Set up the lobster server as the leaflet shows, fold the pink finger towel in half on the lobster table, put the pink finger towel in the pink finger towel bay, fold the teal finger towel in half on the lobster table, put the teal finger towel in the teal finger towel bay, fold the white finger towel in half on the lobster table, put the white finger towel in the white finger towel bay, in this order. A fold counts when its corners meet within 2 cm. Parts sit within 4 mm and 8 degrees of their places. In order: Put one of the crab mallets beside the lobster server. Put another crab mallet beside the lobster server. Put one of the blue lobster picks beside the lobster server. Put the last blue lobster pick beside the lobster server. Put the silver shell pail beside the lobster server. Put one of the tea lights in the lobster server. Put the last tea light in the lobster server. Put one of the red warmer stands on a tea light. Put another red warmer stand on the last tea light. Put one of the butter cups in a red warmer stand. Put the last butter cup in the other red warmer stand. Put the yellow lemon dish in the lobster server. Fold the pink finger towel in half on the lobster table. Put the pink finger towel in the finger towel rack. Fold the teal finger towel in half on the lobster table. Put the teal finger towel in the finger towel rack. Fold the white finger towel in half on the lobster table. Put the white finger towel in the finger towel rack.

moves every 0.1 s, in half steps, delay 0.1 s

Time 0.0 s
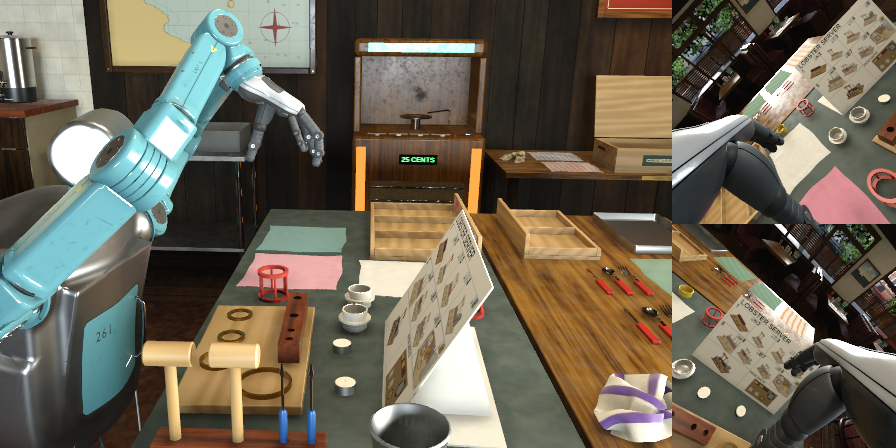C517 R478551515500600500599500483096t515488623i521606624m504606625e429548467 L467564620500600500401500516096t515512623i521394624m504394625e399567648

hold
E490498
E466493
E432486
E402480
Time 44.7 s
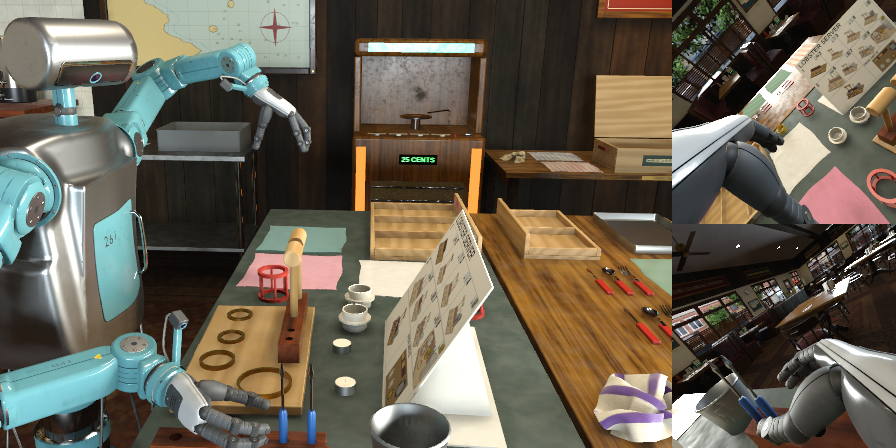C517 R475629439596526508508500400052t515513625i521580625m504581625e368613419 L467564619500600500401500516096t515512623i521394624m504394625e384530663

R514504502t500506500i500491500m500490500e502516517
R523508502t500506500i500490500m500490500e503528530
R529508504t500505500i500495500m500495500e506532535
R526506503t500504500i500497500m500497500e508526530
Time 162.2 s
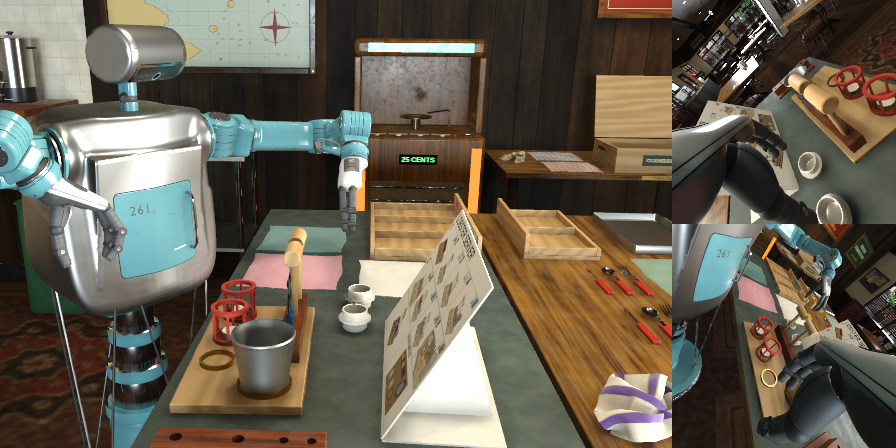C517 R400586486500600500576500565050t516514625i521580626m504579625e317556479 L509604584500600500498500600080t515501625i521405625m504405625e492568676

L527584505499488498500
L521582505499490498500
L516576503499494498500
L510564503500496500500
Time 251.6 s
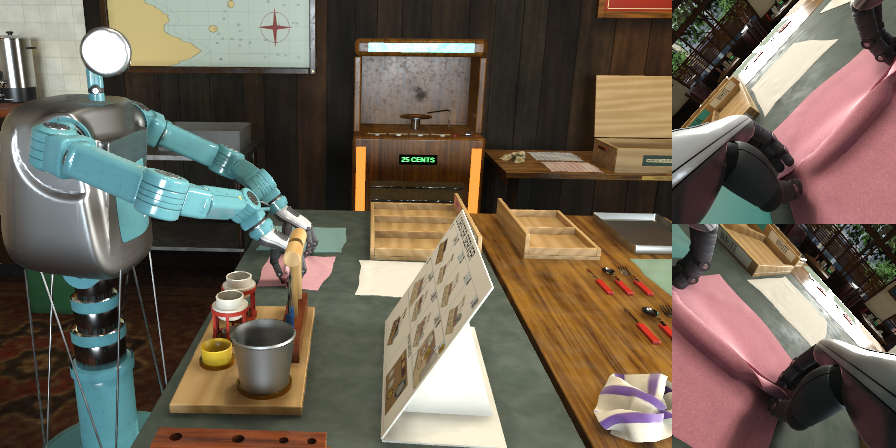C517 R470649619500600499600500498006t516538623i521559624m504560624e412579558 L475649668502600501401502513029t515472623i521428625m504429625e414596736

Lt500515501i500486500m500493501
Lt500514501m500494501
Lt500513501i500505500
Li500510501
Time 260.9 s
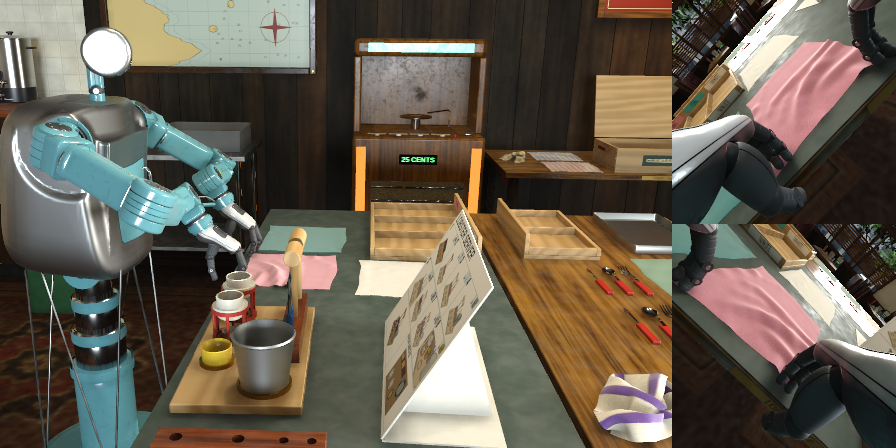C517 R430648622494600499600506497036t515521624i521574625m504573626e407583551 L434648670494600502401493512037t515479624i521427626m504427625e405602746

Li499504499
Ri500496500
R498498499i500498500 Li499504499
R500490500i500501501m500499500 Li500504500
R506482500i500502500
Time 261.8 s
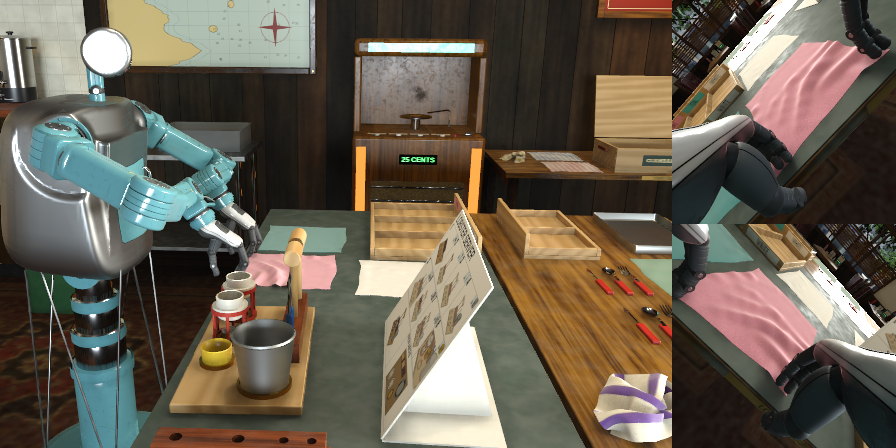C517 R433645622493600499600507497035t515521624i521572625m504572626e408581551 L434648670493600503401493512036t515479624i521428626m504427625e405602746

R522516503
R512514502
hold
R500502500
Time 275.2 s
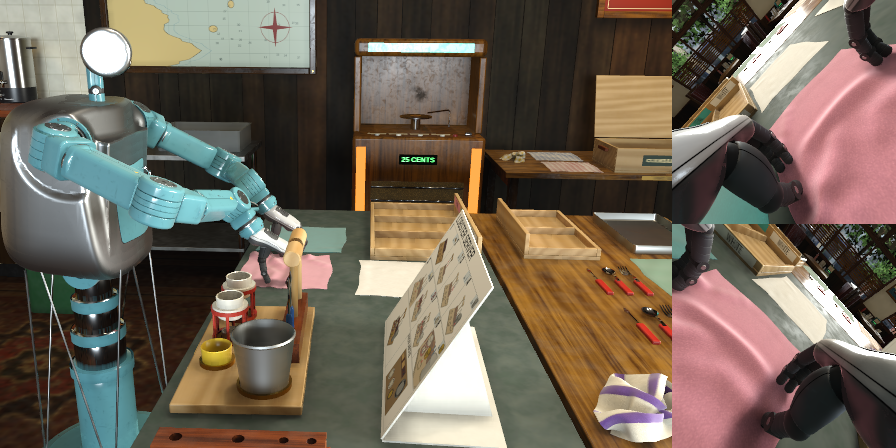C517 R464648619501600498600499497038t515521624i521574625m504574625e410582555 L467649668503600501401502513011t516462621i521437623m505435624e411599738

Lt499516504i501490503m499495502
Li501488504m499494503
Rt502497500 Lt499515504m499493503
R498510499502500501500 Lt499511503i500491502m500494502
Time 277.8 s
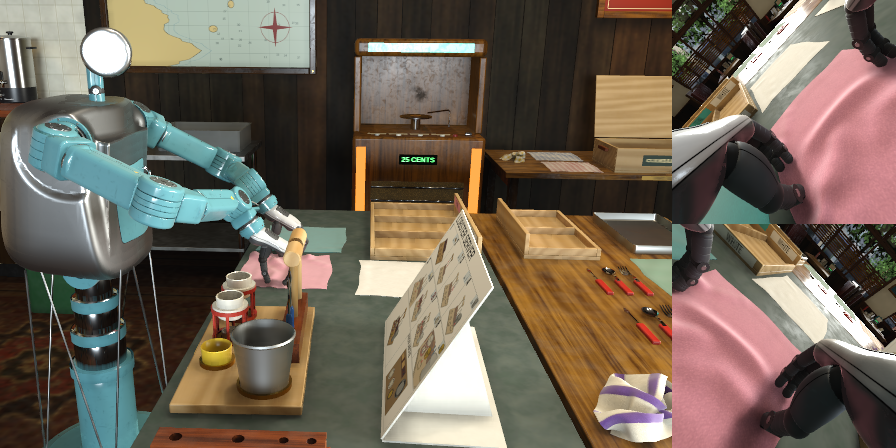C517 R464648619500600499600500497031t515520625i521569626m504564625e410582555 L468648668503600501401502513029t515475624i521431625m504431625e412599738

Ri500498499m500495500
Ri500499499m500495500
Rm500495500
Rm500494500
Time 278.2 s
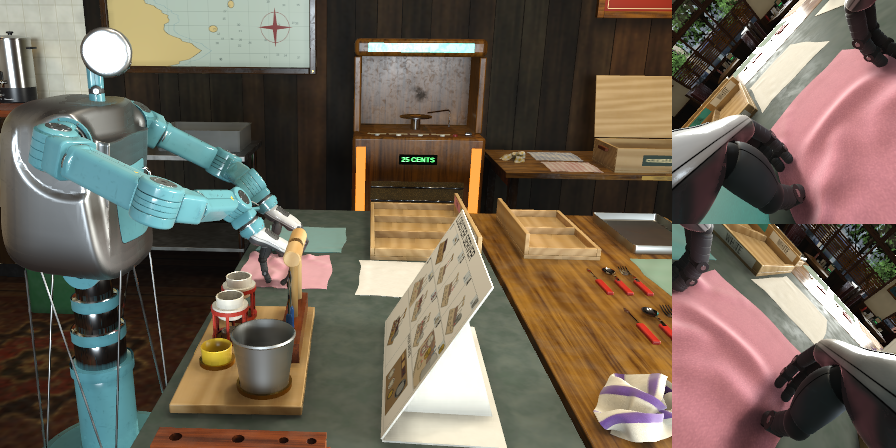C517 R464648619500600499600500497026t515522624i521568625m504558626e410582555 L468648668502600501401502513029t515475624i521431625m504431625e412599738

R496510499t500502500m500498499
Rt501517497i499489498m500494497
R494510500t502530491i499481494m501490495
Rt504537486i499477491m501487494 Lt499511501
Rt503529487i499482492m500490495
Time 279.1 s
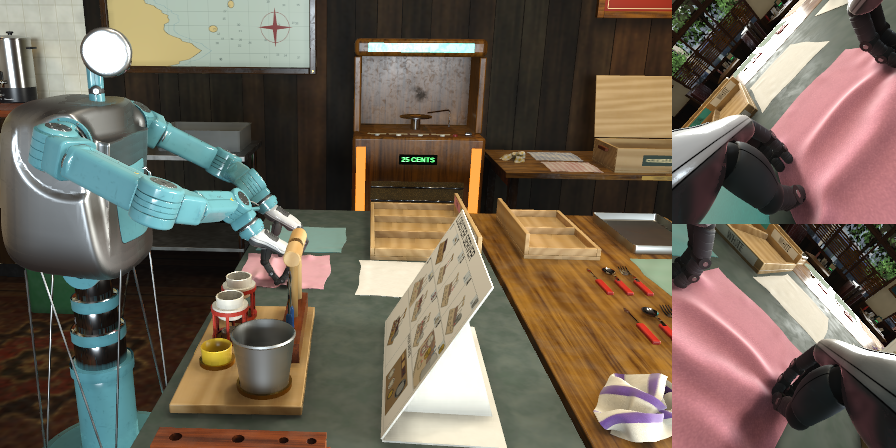C517 R464649619499600499600501497000t516541621i521554623m504548623e410583555 L468648668502600502401502513030t515476624i521431625m504431625e412599738

Rt499500502i500501502m500498502 Lt499506501
Rt500502501i500498501m500498501 Lt499502501
Rt500503501i500497501 Lt500500501
R498504499t500504500i500496500 L500500500t500499500
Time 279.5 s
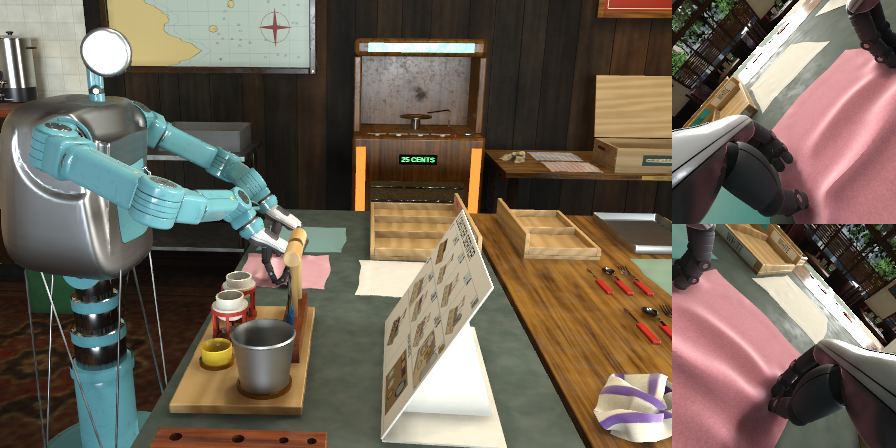C517 R464648619500600499600500497000t515539624i521555625m504547625e410582555 L468648668502600501401502513036t514482626i521431625m504431625e412599738

R498498499t500506500i500495500 L500492500t500498500
R500494500t500506500i500494499 L500488500t500497499
Rt500506499 Lt501495499
Rt501514494i499490496m500495497 Lt501495499
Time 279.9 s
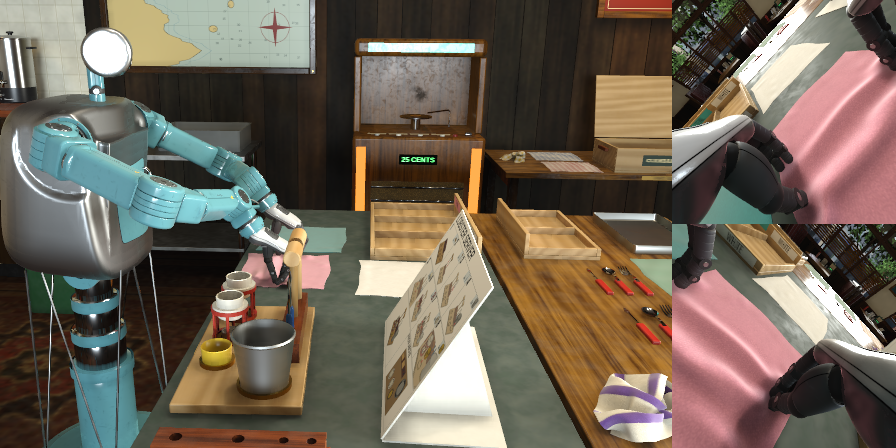C517 R464648619499600499600501497000t515541626i521552626m504547626e410582555 L467647668502600501401502513034t514479625i521431625m504431625e412599738

Rt503529487i498480491m501491494
Rt505541479i496473486m501487492
Rt505539480
Ri497473485m500488493
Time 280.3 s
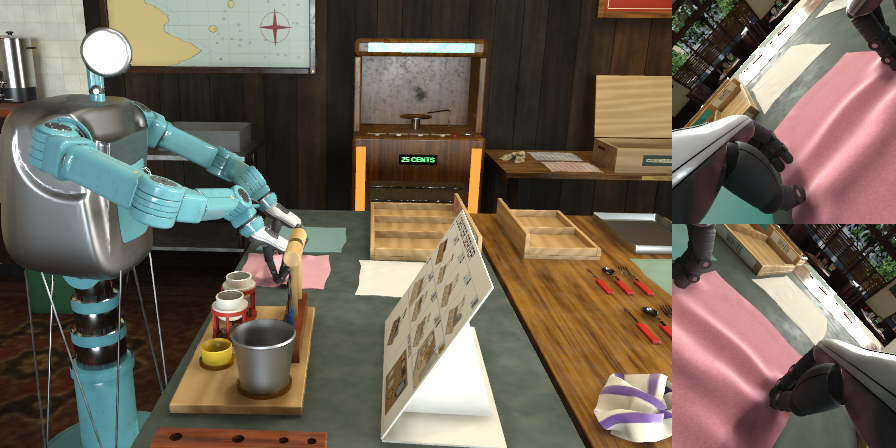C517 R464648619499600499600501497000t515546625i522551626m505546625e410582555 L468646668502600501401502513030t515476624i521431625m504431625e412598738

hold
hold
hold
R498494501t505532483i496477488m501492494 L498494499t500505500i500495500m500494500
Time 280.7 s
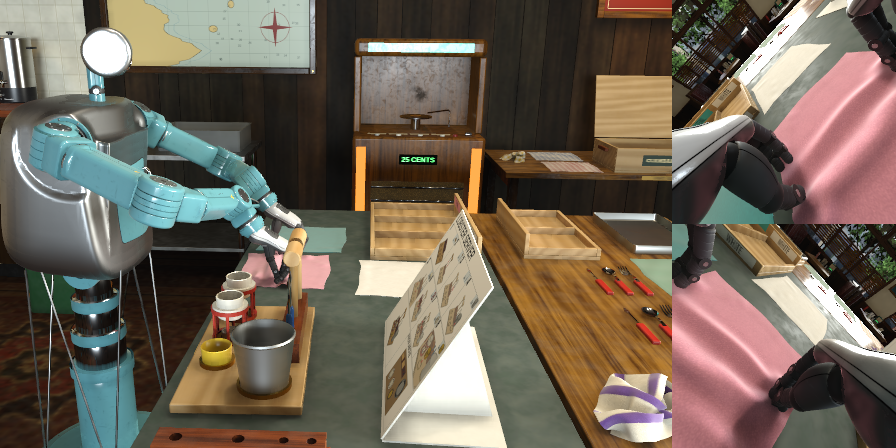C517 R464648619499600499600501497000t514547624i522551626m504545625e410582555 L468646668502600501401502513030t515476624i521431625m504431625e412598738

R496488501t503510495i499495497m500507500 L494488500t500511500i500489500m500488500
R496484499t501481501i501519502m500521502 L492486500t500513500i500487500m500486500
R496486499t500468501i500529501m499532501 L492488500
R496488501t500470501i500520500m500525501 L494490500
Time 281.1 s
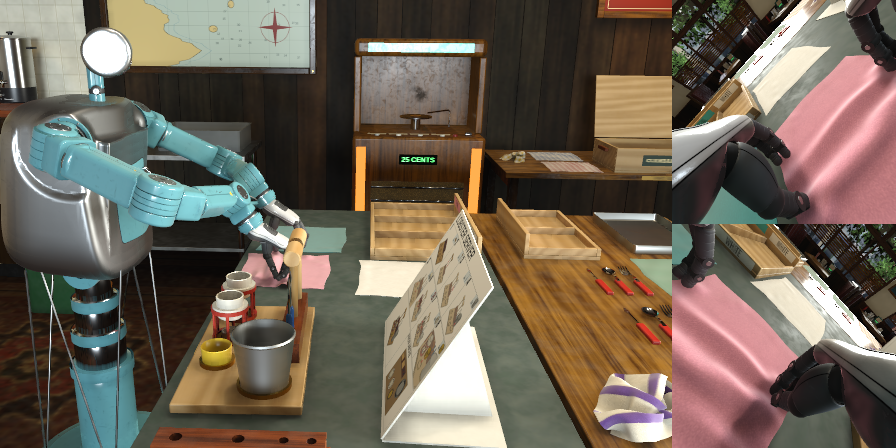C517 R463645619499600499600501497017t515534625i523567627m504565626e410581554 L466644668503600501401502513055t515488625i521418625m504418625e412598739

R496492501t500481499i498513498m500514499 L496494501
R498496499t500492499
R500498500i499503499m500502500 L498500499
hold
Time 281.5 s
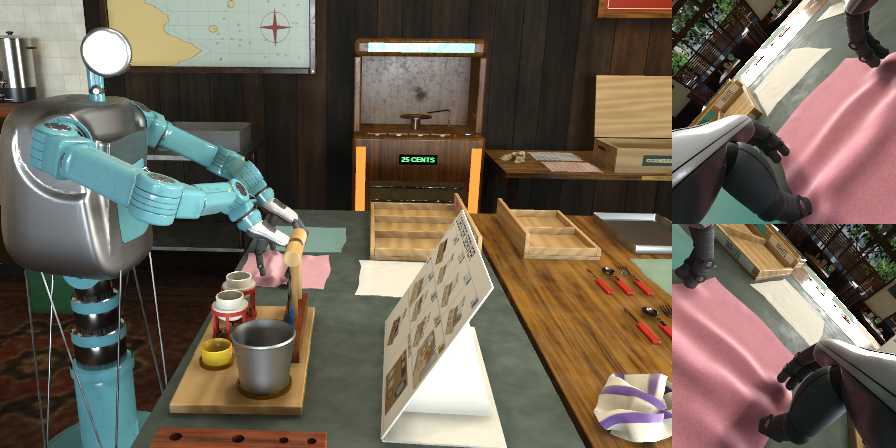C517 R463643619499600499600501497049t515515624i521579625m504579625e410580554 L465643668503600501401502513058t515489625i521417625m504416625e412598739

hold
L500500500
R500502500t500495500i500505500m500505500 L500502500t500505500i500495500m500496500
R500506500t500491500i500509500m500509500 L502504499
R502510501 L502508499
R504512501501500498500i500504500 L502512499499500502500
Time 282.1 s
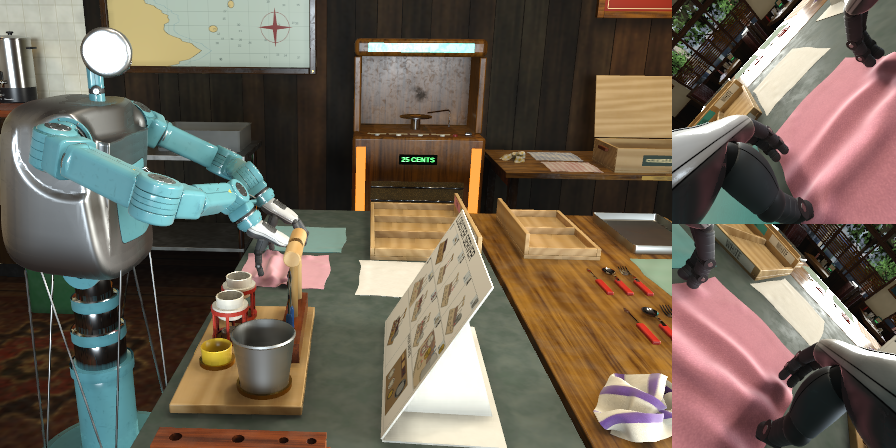C517 R463644620499600499600501497064t515507624i521587625m504587626e410581554 L466644668502600501401502513066t515493625i521412625m504413625e412598739

R504514501 L502516499
R502516501 L502516499
R502512501 L502514499
hold
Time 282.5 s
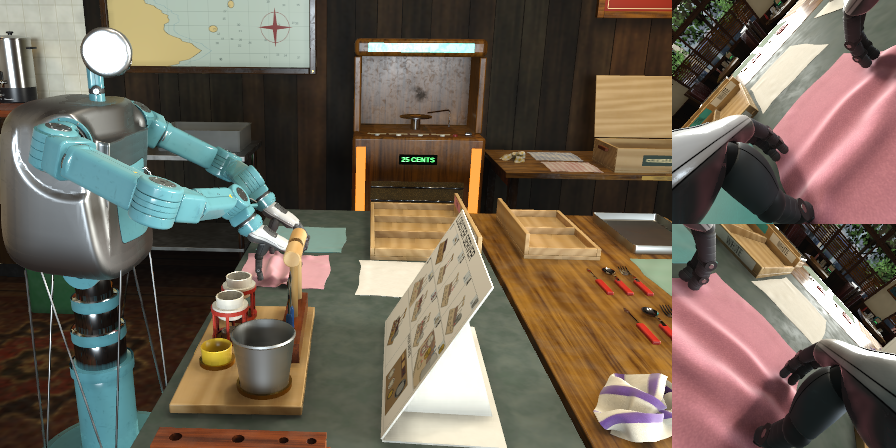C517 R463647620500600499600500497067t515506624i521588625m504588626e410582555 L466647668502600501401501513067t515494625i521412625m504413625e411599738

R500502500
hold
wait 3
R501504498 L500504500
R501506498 L500506500
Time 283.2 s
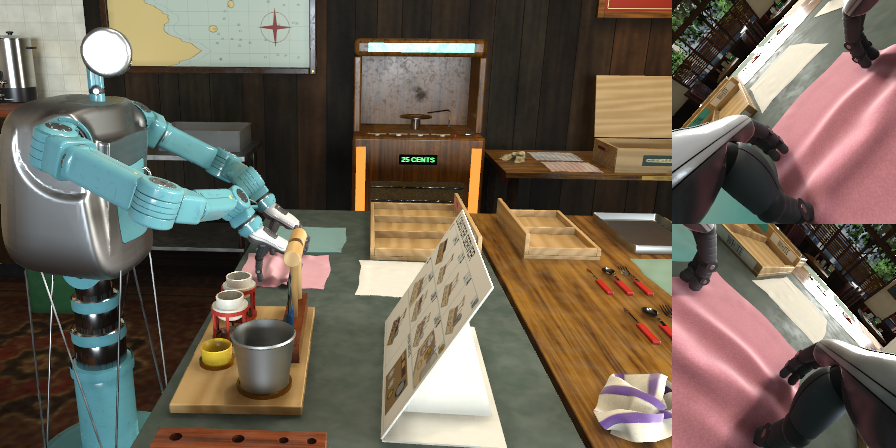C517 R463648620500600499600500497067t515506624i521588625m504588626e410583555 L466647668502600501401502513067t515494625i521412625m504413625e411599738

R500508500 L500508500
R500508500 L500508500
R500510500 L500508500
L502510501
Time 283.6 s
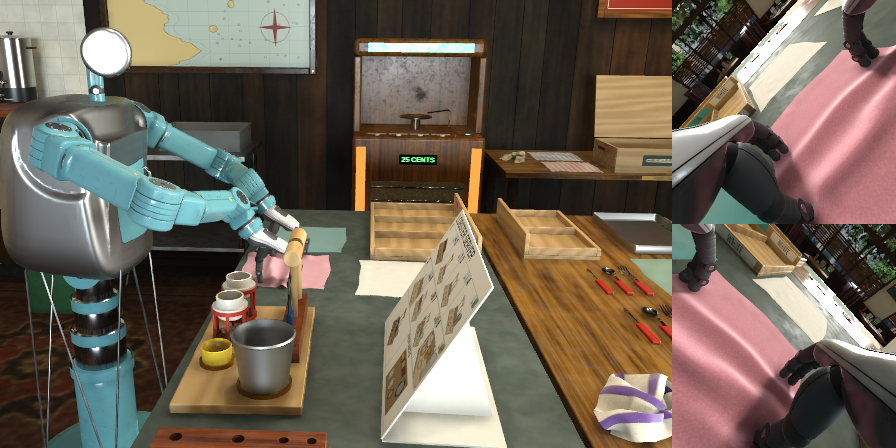C517 R464649620501600499600499497067t515505624i521588625m504587625e410583555 L466648668502600501401502513067t515494624i521412625m504413625e411600738

hold
Rt501501500m501501500 L499510502502500501500
Lm500499501
L499508502
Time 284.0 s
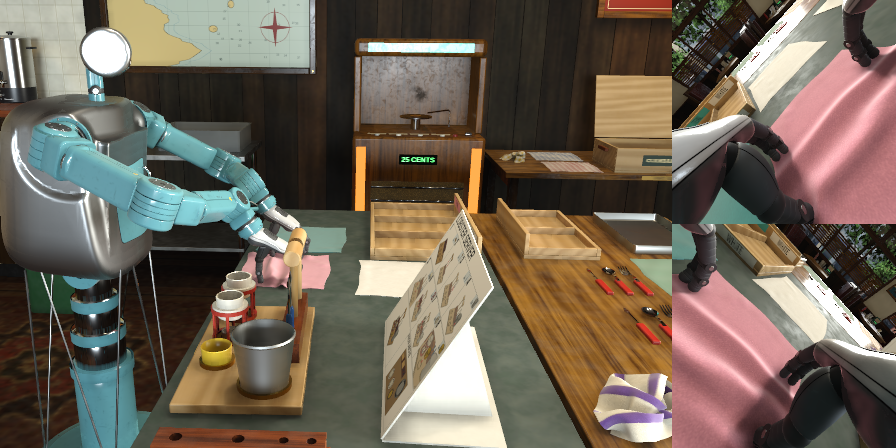C517 R463649620501600499600499497067t515505624i521588625m504588625e410583555 L466649668501600502401501513067t515494624i521412625m504413625e411600738

Lt501499500
hold
Rt501501501m501501501
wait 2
Rt501502500 Lt501499500
Lm499499500
R499508502t500504500i500495500m500495500 Lt501494500i500506500m500505500
R499508502499500502500 Lt500494500
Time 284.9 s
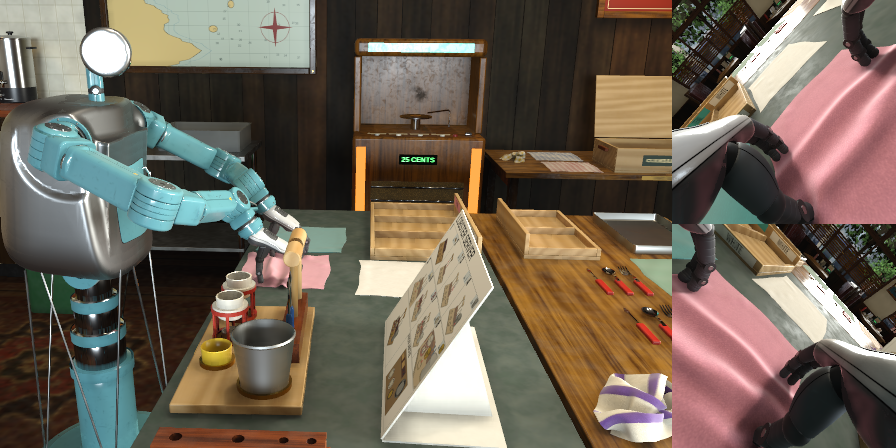C517 R464649619500600499600500497066t515506625i521587625m504587625e410583555 L466649668502600502401501513066t515494624i521413625m504413625e411600738

Ri500495500 Li500505500
Ri500495500m500499500 Lt500499500i500505500m500505500
Ri500495500 Li500505500m499500500
R498508499i500495500 L499510502i500505500
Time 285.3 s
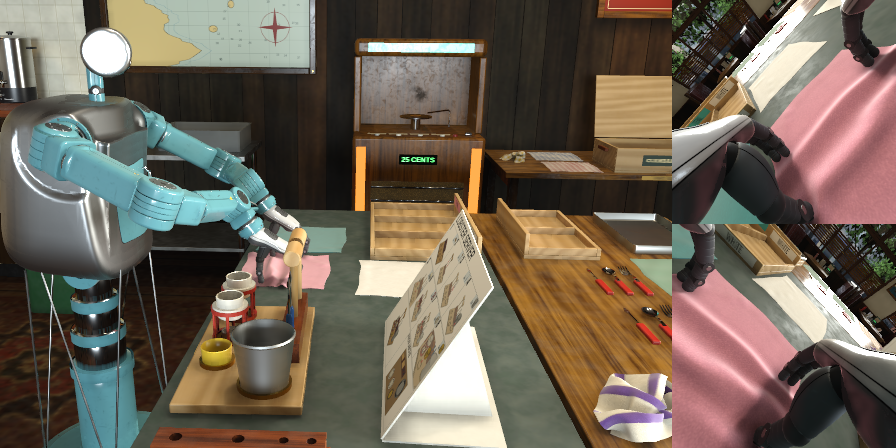C517 R464649620500600498600500497063t515506625i521582626m504587625e410583555 L466649668502600502401502513062t515494624i521421625m504414625e411600738

Ri500495500 Li500505500
Rt500499500 Li500505500
Ri500495500 Li500505500
R498510499 Li500505500
Ri500495500 Li500505500
Ri500495500m500501500 Lt501491500m500502500
Rt500501500i500499500m500499500 Lt502476498i499514497m501507499
Rt501512500i500492499m500496500 Lt503462494i499523494m501512498
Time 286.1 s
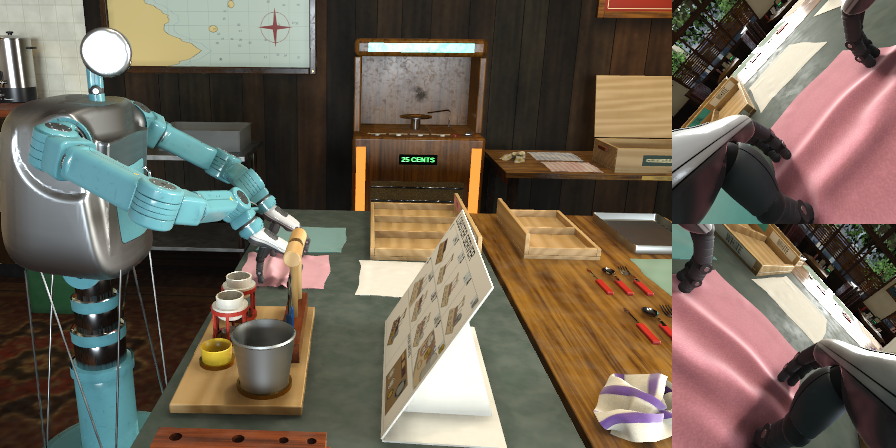C517 R464649620501600499600499497063t515505625i521580626m504586625e410583555 L467648668502600501401502513059t515493624i521423626m504415625e411600738

Rt502526498i499483497m500491499 L499508502t503459491i499525493m501514498
Rt503539493i499474494m501487498 Lt504464489i500518494m500513498
R501508498t504540491i499477494m501486498 Lt502480492i500514496m500513498
Rt504537489i500482495m500486498 Li499515495m500511498
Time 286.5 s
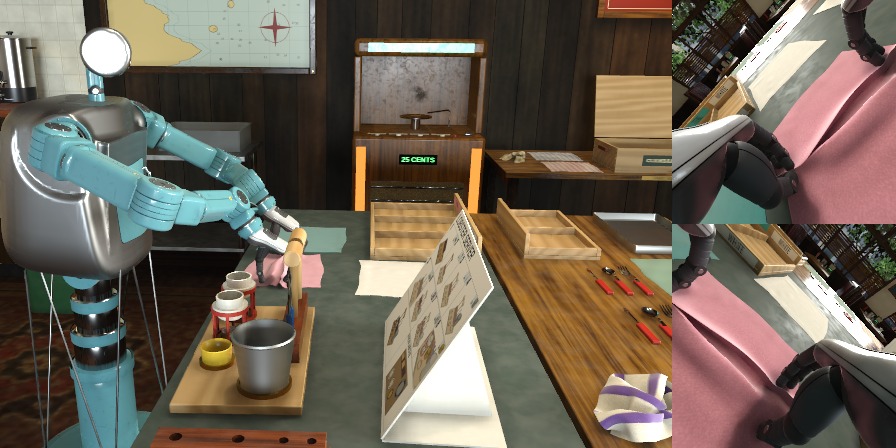C517 R463649620499600499600501497025t515527623i520560622m504575624e410583555 L466649668502600502401501513006t517459619i521445621m505431623e411600738

Rt502519492i500486496m500486498 Lt501483493i499516495m500508499
Rt501515494i500485496m500488498 Lt502481491i499518493m500506499
Rt501517492i499483494m500491498 Lt502479490i499519492m500505499
Rt502520491i499481493m500493499 Lt502477489i497520491m500505499
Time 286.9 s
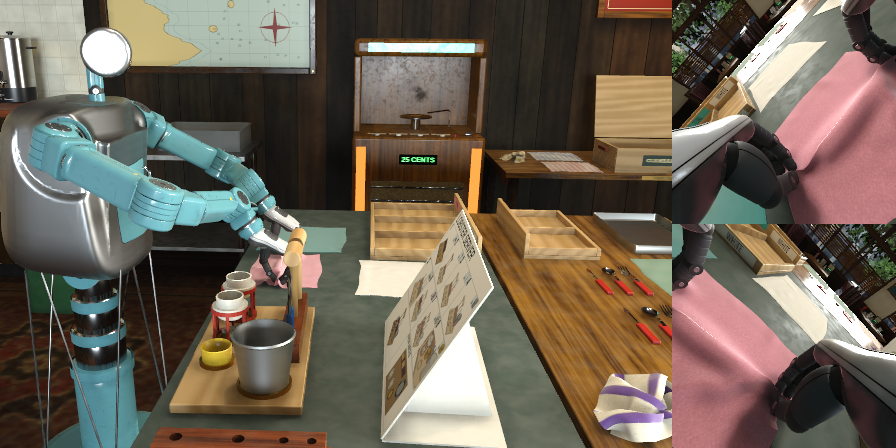C517 R464649619500600499600500497002t517540620i521555622m505559621e410583555 L466649667502600501401502513001t517460620i521446623m505442621e411600738

Rt502521490i499480492m500494499 Lt503476489i499521491m500505500
Rt504523489i502479491m500494499 Lt503475488i498522490m500506499
Rt503525489i501478491m500494499 Lt503474488i497523490m500506499
Rt503526488i499477490 Lt503474487i497524489m500506498
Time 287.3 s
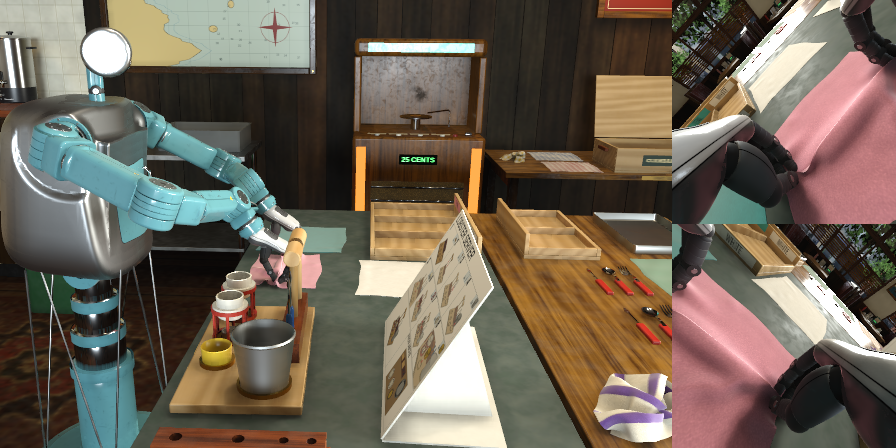C517 R464648620500600499600500497000t517539621i520554623m504554621e410583555 L467648667502600501401502513000t516459621i522447624m504445622e411600738

Rm500494498 Lt504474487i497525488m500505498
Rt503528486i499475489m500493498 Li497525488m500506498
Rt503529486 Lt505477488
Rt503530485i498475488m501493497 Lt505476487i497525487m501507497
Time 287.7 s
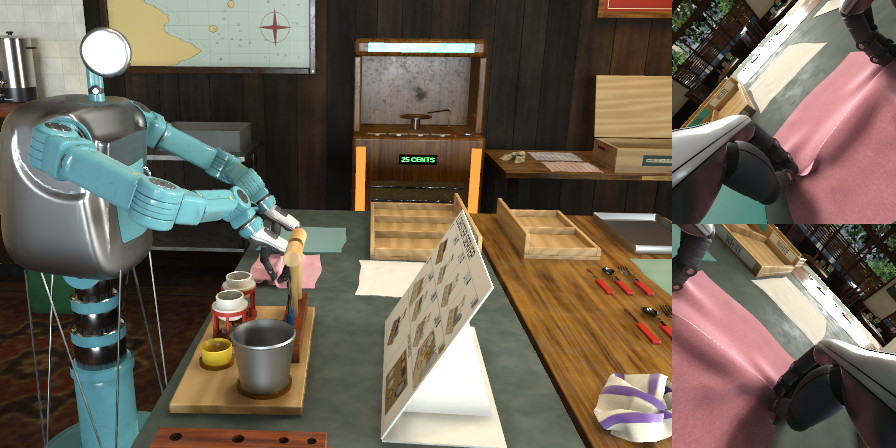C517 R464648620501600499600499497000t516538622i521552625m504553622e410583555 L467648667502600501401502513000t514456620i521450625m504446622e411600738

Rt503531485i497474488m501493497 Lt505474487i497525487m501507497
Ri497474487m501492496
R494510500t503532484 L499506504i497525486m500507497
R494506498t503533483i496473486m500492496 L499502504t505473486i496526486m500508497
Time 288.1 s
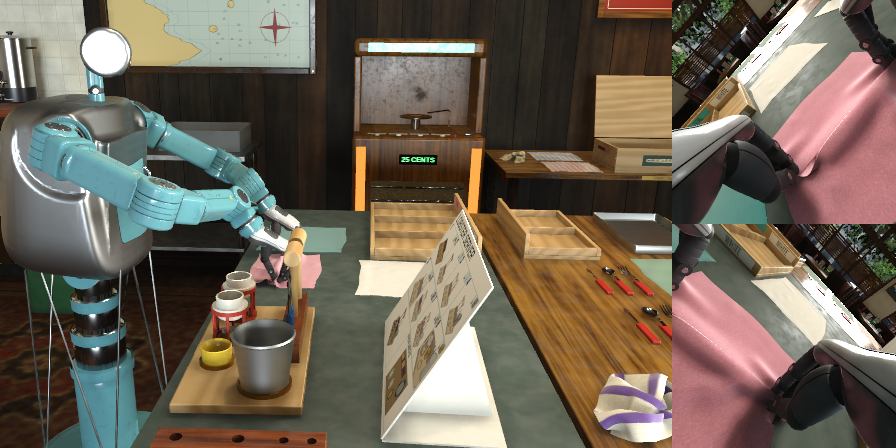C517 R464648620501600499600499497000t517538623i521551626m505552623e410583555 L467648667502600501401502513000t514456621i521450625m505447623e411600738

R496498499 L499496504m500508496
R496490499t503533483m500491496 L499488502m500509496
R498482499t503534483 L499480502t506474485i496524486
R500472500 L499472502t507475486m501510495
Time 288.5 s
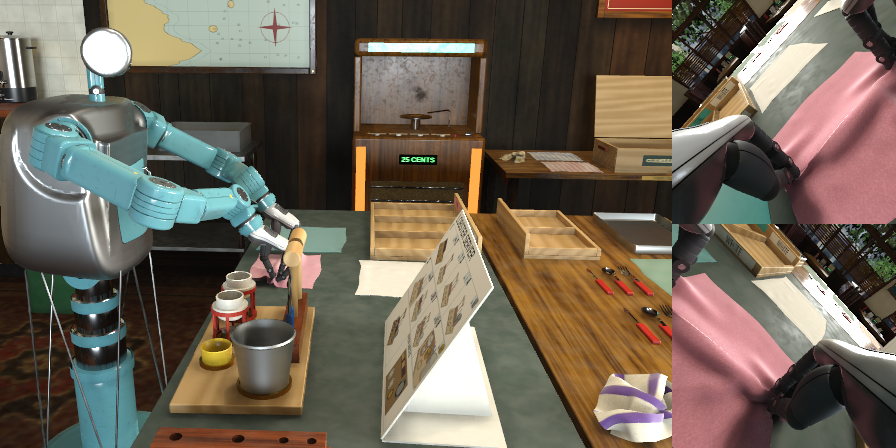C517 R463646620500600499600500497000t516537623i522551626m503550623e410582555 L466646668501600502401501513000t512452620i521456623m503447624e412599738

R500466500i496473485m502492496 L500466500i497519488
R500462500t504535482 L502464501t508477488i497517490
R502462501 L502462501t508477487
R500514500i496472485 L500514500
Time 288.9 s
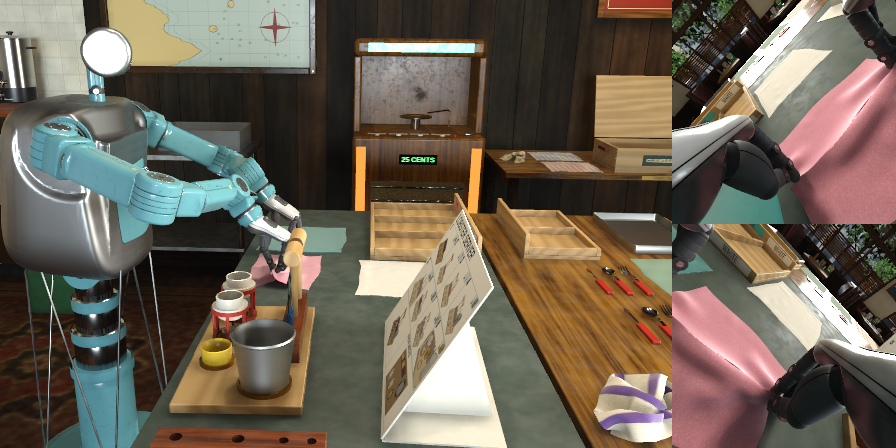C517 R463639620500600499600500497000t517538623i522551626m505551623e410578554 L466639668502600502401501513000t512450620i521459622m503448623e413596739

Li498514491
L498518499
hold
hold
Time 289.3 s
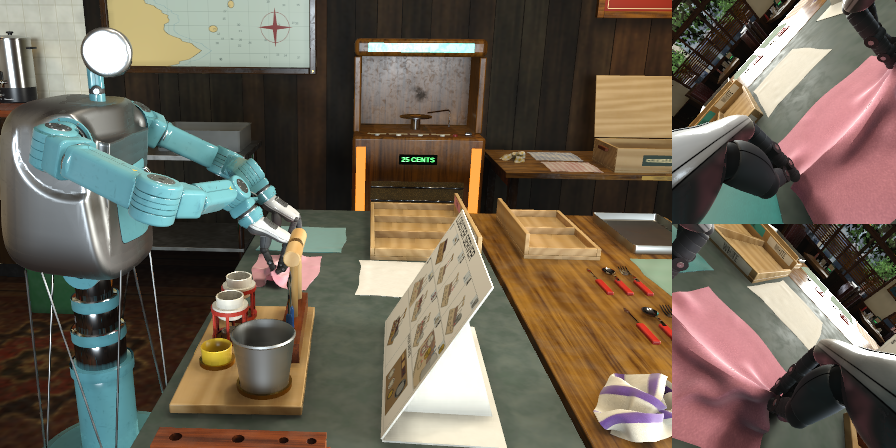C517 R463641620499600499600500497000t517538623i522551626m505551623e410581554 L466641668501600502401501513000t512449619i520459622m503447624e412598738

Rt502530487i496475488m500493497 Lt507481490i499511493m502508496
Rt502525490i497479490m500495498 Lt505500499i500493501m501498499
Rt501522492i497481492 Lt503523504i501474504m500484501
Rt501520492i497482492m500495498 Lt503533505i502465505m500479501
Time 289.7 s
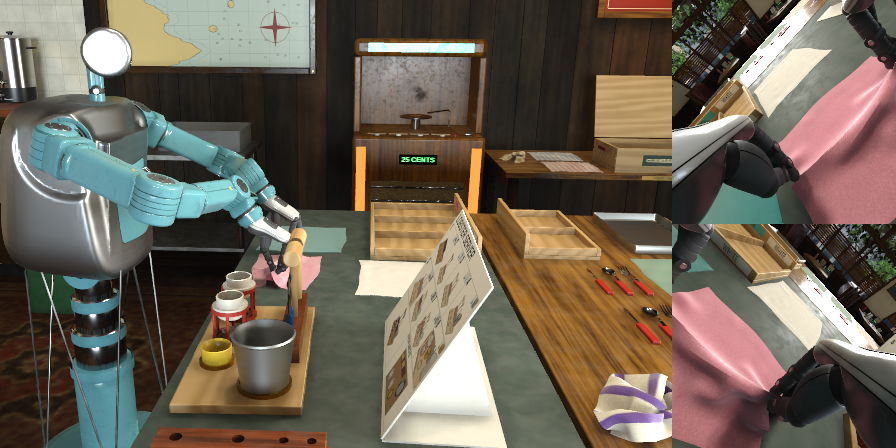C517 R463641620500600499600500497000t517538624i522551626m504551624e410581554 L466641668501600502401501513000t512449619i520456622m504444624e412598738

Rt501518493i497483493m500496498 Lt503533506i501471504m500483501
Rt500518494i497485494 Lt502519502i500485500m501491500
Rt500517494m500496498
Ri497487495
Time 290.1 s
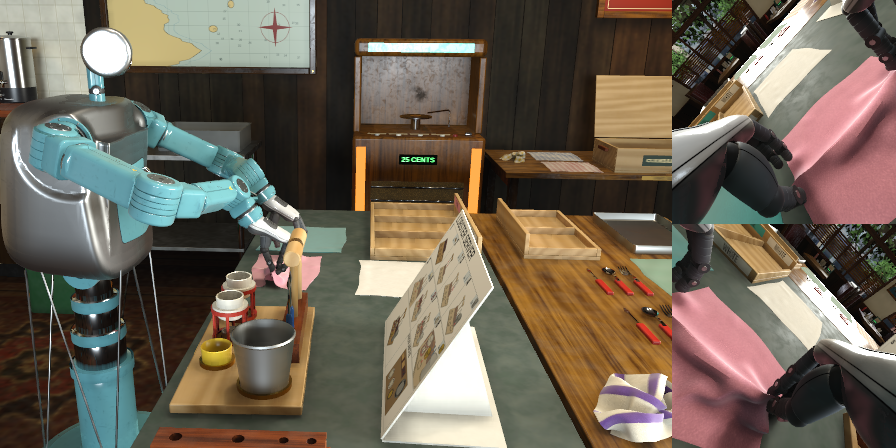C517 R463641619500600499600500497000t514537624i520550625m504551624e410581554 L466641668501600502401501513041t515481624i521425625m504425625e412598738

Rt503516495m500497499
hold
Ri497489496
Rt503516495i496492496
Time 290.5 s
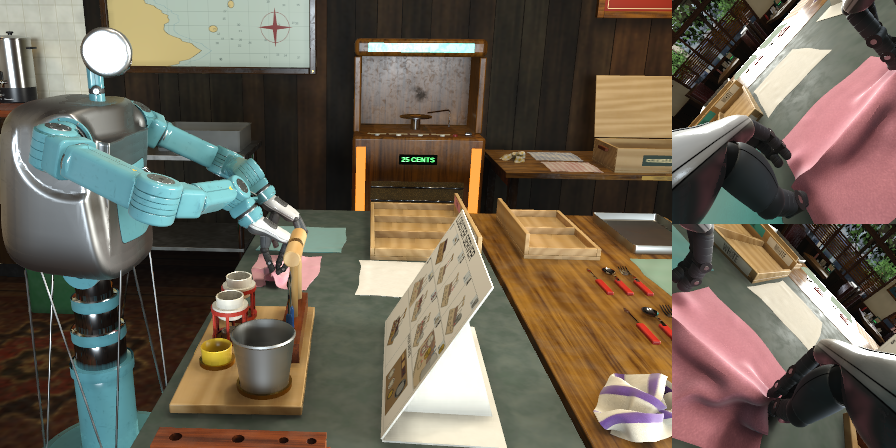C517 R463641620500600499600500497000t513536625i524546624m504552625e410581554 L466641668501600502401501513044t515483624i521424625m504424625e412598738

hold
L501504496
Ri498490496 L502508494
L499512496
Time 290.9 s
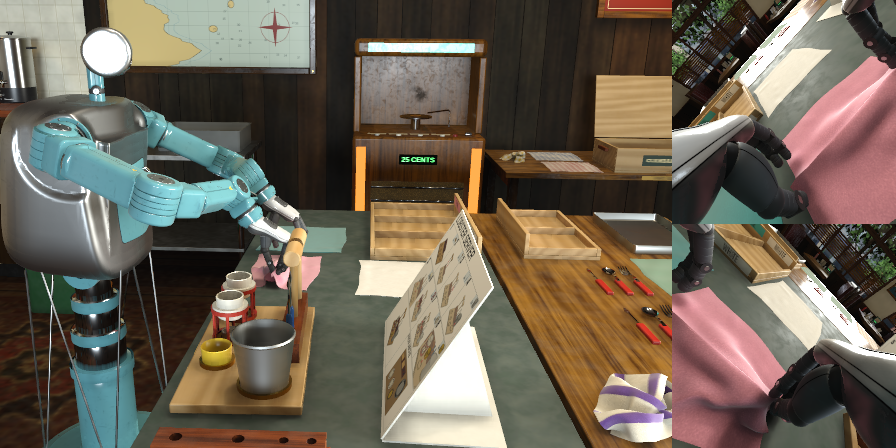C517 R463641620500600499600500497000t512538624i521548625m504552625e410581554 L466642667501600502401501513044t515483624i521424625m504424625e412598738

L499514498
L501516498
L501518498
L500518500
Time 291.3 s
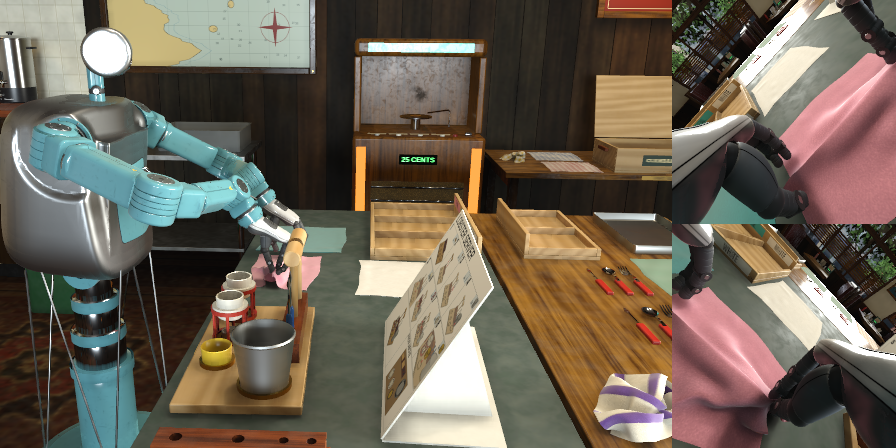C517 R463641620500600499600500497000t512537624i521547625m504552625e410581554 L466645667501600502401501513044t515483624i521424625m504424625e412600737

L500514500
hold
hold
hold
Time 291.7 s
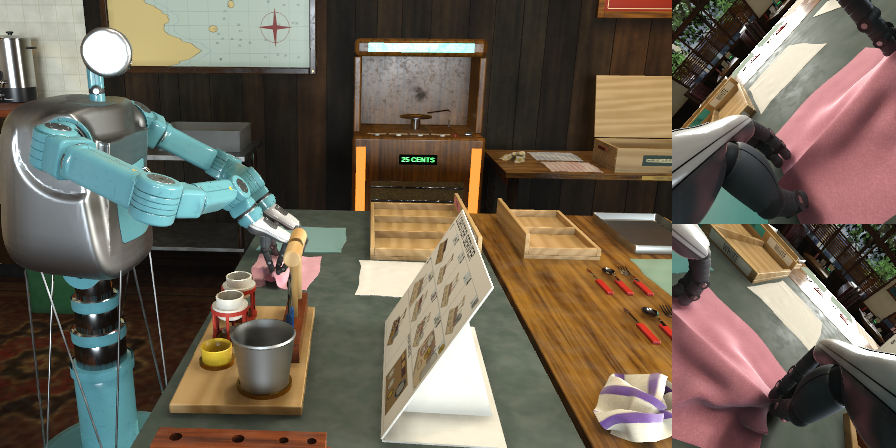C517 R463641620500600499600500497000t512537624i521547625m504552625e410581554 L466647667501600502401501513044t515483624i521424625m504424625e411600737

hold
L499502502
L499504502
L500504500
L500504500
L500504500
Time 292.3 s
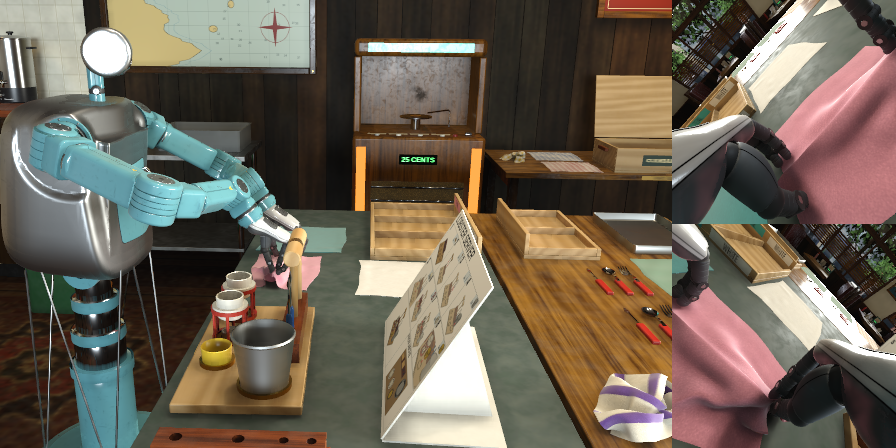C517 R463641620500600499600500497000t512537624i521547625m504552625e410581554 L466648667501600502401501513044t515483624i521424625m504424625e411601737

L500504500
L500504500
L500506500
hold
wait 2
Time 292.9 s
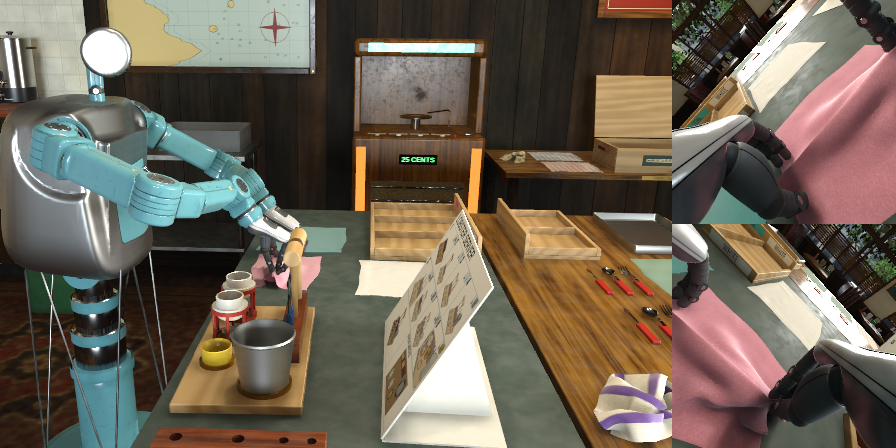C517 R463641620500600499600500497000t512537624i521547625m504552625e410581554 L466648667501600502401501513044t515483624i521424625m504424625e411601737

hold
L500504500
L500504500499500502500
L500502500
Lt500500501
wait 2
Lt501500500
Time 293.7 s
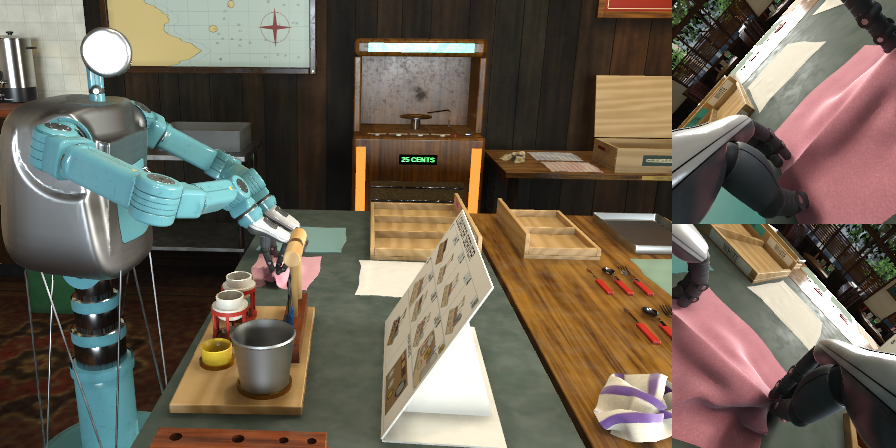C517 R463641620500600499600500497000t512537624i521547625m504552625e410581554 L466648667500600502401500513044t515483625i521424625m504424625e411601737

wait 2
Lt500494499i500505500m500504500
hold
Lm500504500
L500502500t500496500i500505500m500504500
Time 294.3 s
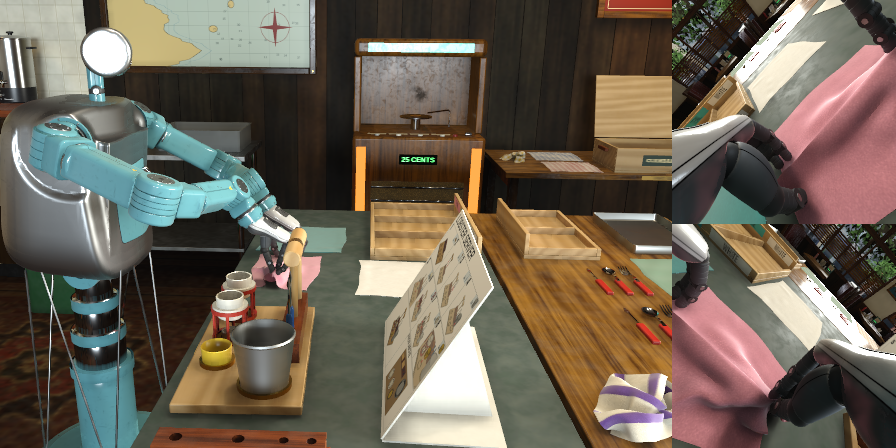C517 R463641620500600499600500497000t512537624i521547625m504552625e410581554 L467648667501600502401500513036t515478624i521427625m504428625e411601737

Lm500504500
Lt500497501i500505500m500504501
Lt500497500i500506499m500504500
Lt500496500i500506500m500505500
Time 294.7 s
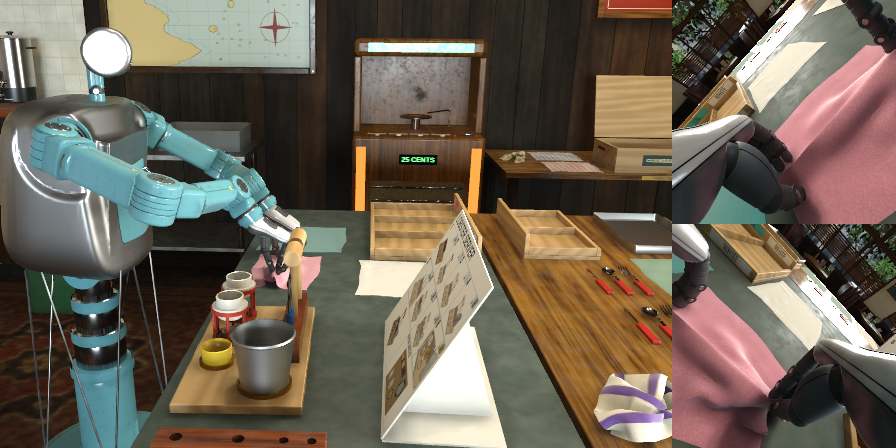C517 R463641620500600499600500497000t512537624i521547625m504552625e410581554 L467648667501600501401501513029t515476625i521430626m504433625e411601737

Lt500494500i500506500m500505500
Li500505500m500505500
Lt500495500i500507500m500505500
L498502499t500495500i500507500m500505500
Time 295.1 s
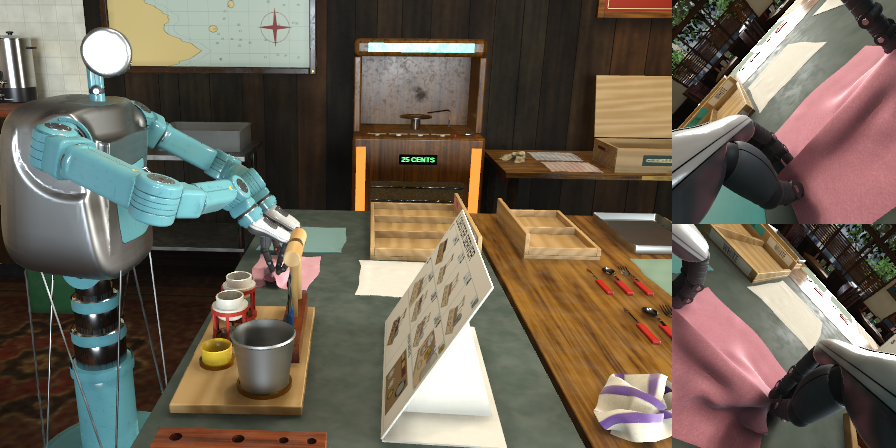C517 R463641619500600499600500497000t512537624i521547625m504552625e410581554 L467648667501600501401501513019t515470625i521434626m504439625e411601737

Lt500494500i500503499m500505500
Lt500495500m500505500
Lt500494500m500505500
Lt500494500m500505500
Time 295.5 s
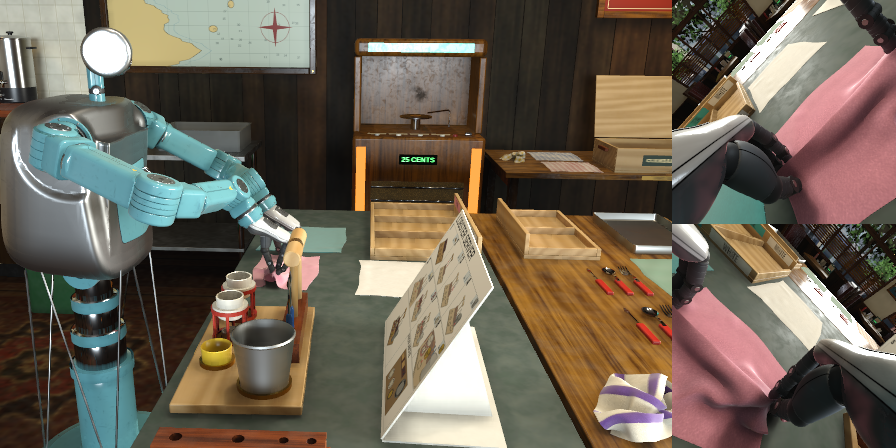C517 R463641620500600499600500497000t512537624i521547625m504552625e410581554 L466648667501600502401500513010t515465625i521437625m504445626e411601737

Lt500493499m500506499
Lt500492499m500507499
Lt500492499m500502499
Lt500493499
